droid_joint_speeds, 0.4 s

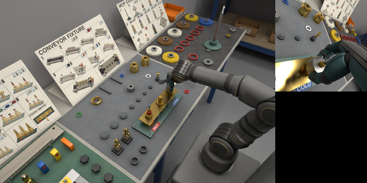R joints 7 -23 0 127 -32 53 59, 369 -106 93, -1 1 -100, 61 -79 -1, 37, tips 13 16 104, 20 65 105, 5 65 105. Torso joints 353. Base. Camera 85 541 779, 41 -56 -72, -81 -59 -1

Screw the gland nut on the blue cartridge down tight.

[-1.11, -0.28, -1.38, -0.10, 0.67, -0.11, -2.40, 0.45, -0.003, -0.012, 0.001, 0.000, 0.007, 0.000, 0.000, 0.007, 0.000, 0.001, 0.000, 0.000, 0.000]
